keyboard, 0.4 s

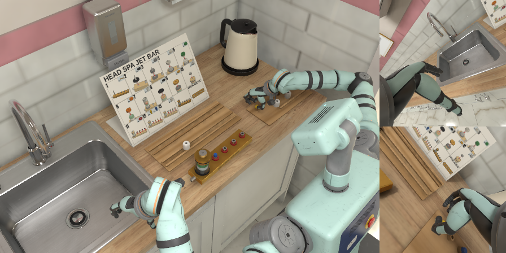R 253 1063 1100, -1 100 -1, -78 0 62, 16, tips 14 19 90, 14 60 92, 5 36 62. L -147 846 470, -1 100 0, 93 1 -38, 81, tips 13 10 103, 18 -89 104, 3 -90 105. Base. Camera 1118, -1 73 68, 100 1 0

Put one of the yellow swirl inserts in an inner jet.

R> d20 f10 w27 e2 x1
